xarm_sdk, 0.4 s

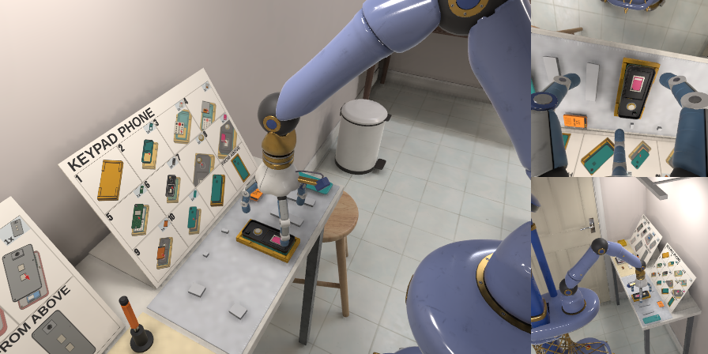R 521 -1 865, 0 1 -100, 36 93 0, 124, tips 0 -69 147, 61 35 147, -61 35 147. Base. Camera 264 512 1467, 37 -66 -65, -88 -48 -1
arm.set_servo_cartesian([521.2, -0.9, 865.1, 179.8, -0.3, 159.2])
arm.set_gripper_position(741)
arm.move_thumb(0.0, -69.0, 146.8)
arm.move_index(60.8, 35.2, 147.1)
arm.move_middle(-61.1, 35.4, 147.0)
base.move(0.0, 0.0, 0.0)

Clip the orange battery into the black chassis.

arm.set_servo_cartesian([534.5, -14.2, 866.6, 179.8, -0.4, 161.7])
arm.set_gripper_position(570)
arm.move_thumb(0.0, -59.4, 146.6)
arm.move_index(45.5, 26.2, 146.8)
arm.move_middle(-45.2, 26.3, 146.7)
base.move(0.0, 0.2, 0.0)
